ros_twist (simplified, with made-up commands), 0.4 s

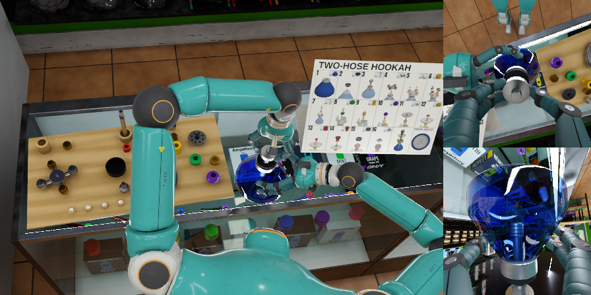R 407 32 83, 8 90 -43, -100 8 -2, 96, tips 0 -55 146, 12 65 147, -12 52 147. L 406 44 178, 1 1 -100, 0 100 1, 35, tips 0 26 145, 12 -26 147, -12 -26 147. Base. Camera -257 95 1190, 54 6 -84, 22 -97 7

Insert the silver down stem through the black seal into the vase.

right_twist: {linear: {x: 0.000, y: 0.000, z: 0.000}, angular: {x: 0.00, y: 0.00, z: 0.00}}
right_gripper: {position: 0.081}
right_thumb: {thumb_x: 0.000, thumb_y: 0.000, thumb_z: 0.000}
right_index: {index_x: 0.000, index_y: 0.000, index_z: 0.000}
right_middle: {middle_x: 0.000, middle_y: 0.000, middle_z: 0.000}
left_twist: {linear: {x: 0.002, y: -0.001, z: -0.048}, angular: {x: 0.00, y: 0.00, z: -0.09}}
left_gripper: {position: 0.020}
left_thumb: {thumb_x: 0.000, thumb_y: 0.000, thumb_z: 0.000}
left_index: {index_x: 0.000, index_y: 0.000, index_z: 0.000}
left_middle: {middle_x: 0.000, middle_y: 0.000, middle_z: 0.000}
cmd_vel: {linear: {x: 0.000, y: 0.000}, angular: {z: 0.000}}
